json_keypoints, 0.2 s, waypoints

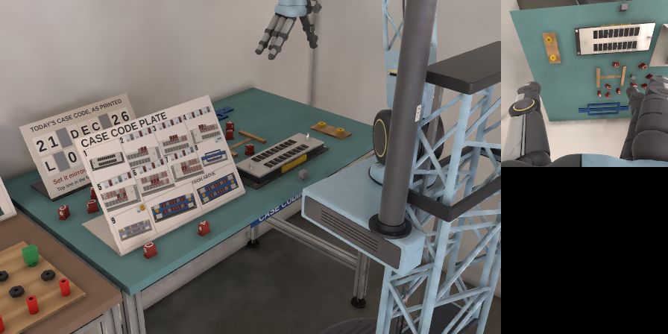R 618 -159 330, 0 0 -100, 0 100 0, 152, tips 0 -93 176, 30 117 163, 0 90 178, -30 117 163. Base. Camera -608 1047 830, 67 -56 -48, -64 -77 0
{"arm": {"points": [618.2, -159.1, 450.3, 618.2, -245.1, 330.2, 618.2, -72.8, 330.5], "thumb": [0.0, -92.8, 175.8], "index": [30.3, 117.1, 163.5], "middle": [0.0, 90.1, 178.2], "ring": [-30.3, 117.1, 163.5]}, "base": [0.0, 0.0, 0.000]}

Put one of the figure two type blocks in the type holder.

{"arm": {"points": [625.5, -154.0, 441.7, 619.4, -239.8, 321.6, 630.6, -67.8, 321.9], "thumb": [0.0, -87.3, 175.9], "index": [30.3, 124.5, 157.6], "middle": [0.0, 85.1, 178.2], "ring": [-30.3, 124.5, 157.6]}, "base": [-0.6, 0.0, 0.000]}
